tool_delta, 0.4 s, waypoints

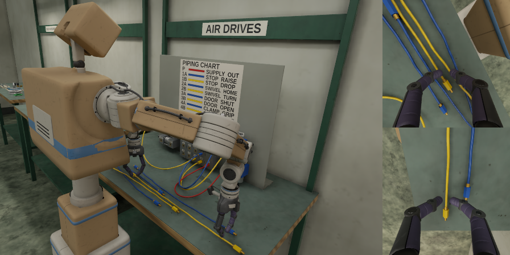R 149 588 676, 0 100 0, 72 0 70, 14, tips 0 -16 146, 0 15 146. L -242 587 1040, 3 99 -10, -96 0 -28, 13, tips 0 15 146, 0 -15 147. Base. Camera 631, 2 31 95, 100 -6 0

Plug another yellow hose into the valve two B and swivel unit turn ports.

R469500525500500499500t500499500i500500500 L474491523500500500499i500500500 B500500500
